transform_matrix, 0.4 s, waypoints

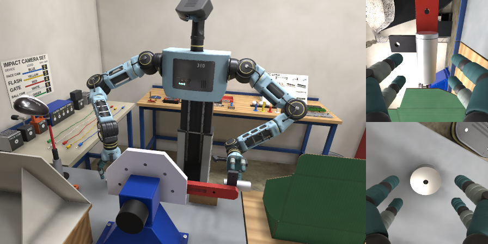R 388 -299 860, 0 0 -100, -50 86 0, 75, tips 19 -46 131, 19 45 131, -19 45 131, -19 -45 131. L 472 243 1001, 100 8 -1, -1 1 -100, 65, tips 19 41 131, 19 -40 131, -19 -40 131, -19 40 131. Base. Camera 1203 191 1513, -90 -19 -39, -22 97 4
right matrix: -0.864 -0.503 0.001 0.388 -0.503 0.864 -0.001 -0.299 0.000 -0.001 -1.000 0.860; gripper: 0.075; thumb: 0.019 -0.046 0.131; index: 0.019 0.045 0.131; middle: -0.019 0.045 0.131; ring: -0.019 -0.045 0.131
left matrix: 0.076 -0.008 0.997 0.472 -0.997 0.005 0.076 0.243 -0.006 -1.000 -0.008 1.001; gripper: 0.065; thumb: 0.019 0.041 0.131; index: 0.019 -0.040 0.131; middle: -0.019 -0.040 0.131; ring: -0.019 0.040 0.131
base: 0.000 0.000 0.000

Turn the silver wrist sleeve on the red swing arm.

right matrix: -0.864 -0.503 0.001 0.388 -0.503 0.864 0.000 -0.299 -0.001 0.000 -1.000 0.859; thumb: 0.018 -0.046 0.131
left matrix: 0.074 -0.002 0.997 0.506 -0.997 0.009 0.074 0.254 -0.009 -1.000 -0.001 1.002; gripper: 0.044; thumb: 0.019 0.029 0.131; index: 0.019 -0.028 0.131; middle: -0.019 -0.028 0.131; ring: -0.019 0.028 0.131
base: 0.000 0.000 0.001
